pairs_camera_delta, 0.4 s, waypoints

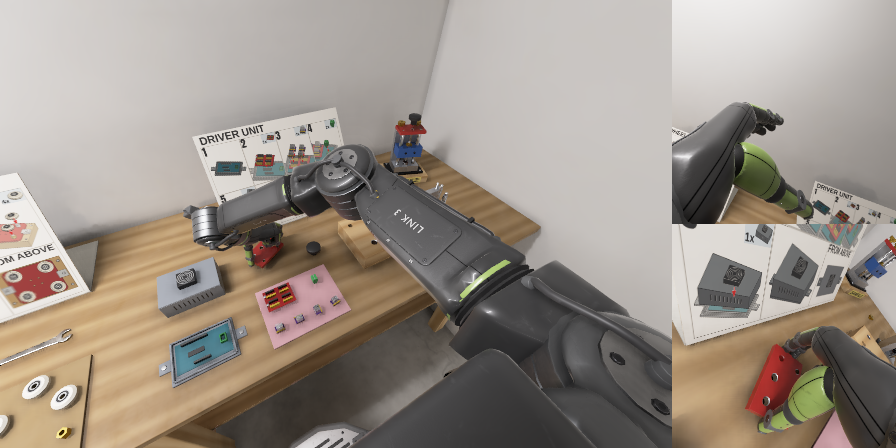R -196 67 707, 1 69 73, 51 -63 59, 85, tips 14 -4 125, 23 96 126, 6 96 126, -9 40 59, -21 40 54. L -348 -128 91, 25 -33 91, 83 55 -3, 96, tips 15 12 123, 21 -106 124, 4 -106 125, -13 -107 122, -28 -104 102. Base. Head -29 45. Camera 583, 0 -70 -71

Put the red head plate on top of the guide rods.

R: position x=+0 y=-25 z=-26 rotation rx=+0.0 ry=+0.0 rz=-0.1 grip=-15 thumb thumb_x=+1 thumb_y=+27 thumb_z=+2 index index_x=-1 index_y=-13 index_z=+2 middle middle_x=+0 middle_y=-11 middle_z=+0 ring ring_x=-1 ring_y=+1 ring_z=-2 little little_x=+0 little_y=+2 little_z=-3 | L: position x=+0 y=+0 z=+0 rotation rx=+0.0 ry=-0.1 rz=+0.1 | base forward=+0 left=+0 turn_left=+0.0
